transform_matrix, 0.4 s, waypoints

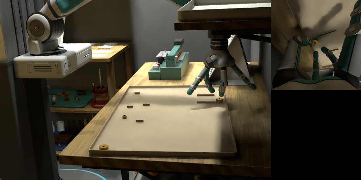R 728 -72 46, 0 0 -100, -35 94 0, 36, tips 0 -26 147, 113 -37 129, 15 21 147, -15 21 147, -110 -36 131. Base. Camera 762 -1355 438, -24 93 -29, 97 23 -6
matrix: -0.936 -0.351 -0.004 0.728 -0.351 0.936 -0.002 -0.072 0.004 0.000 -1.000 0.046; gripper: 0.036; thumb: 0.000 -0.026 0.147; index: 0.113 -0.037 0.129; middle: 0.015 0.021 0.147; ring: -0.015 0.021 0.147; little: -0.110 -0.036 0.131
base: 0.000 0.000 0.000

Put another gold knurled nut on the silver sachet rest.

matrix: -0.928 -0.374 -0.003 0.729 -0.374 0.928 -0.003 -0.072 0.004 -0.001 -1.000 0.020; middle: 0.016 0.021 0.147; little: -0.114 -0.037 0.128
